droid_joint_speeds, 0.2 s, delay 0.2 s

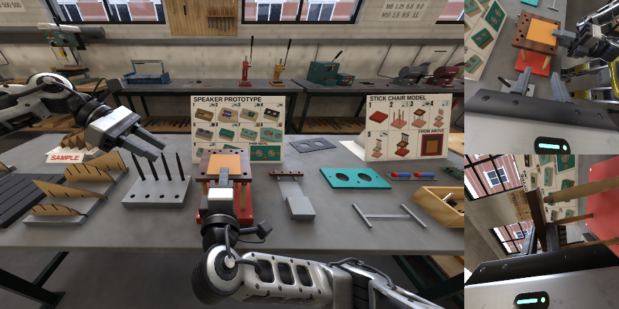R joints 34 8 -77 121 -53 -94 -26, 422 19 1013, 100 -1 0, 0 0 -100, 18. L joints 94 64 -84 96 -45 72 -61, 450 188 1073, 1 -76 -64, -100 -1 -1, 40. Torso joints 394. Base. Head 0 35. Camera 128 0 1284, 82 0 -57, 0 -100 0

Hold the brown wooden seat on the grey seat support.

[-0.02, 0.03, -0.01, -0.01, -0.02, 0.02, 0.04, 1.00, 0.00, 0.00, 0.00, 0.00, 0.00, 0.00, 0.00, 0.63, 0.000, 0.000, 0.000, 0.00, 0.00, 0.00]
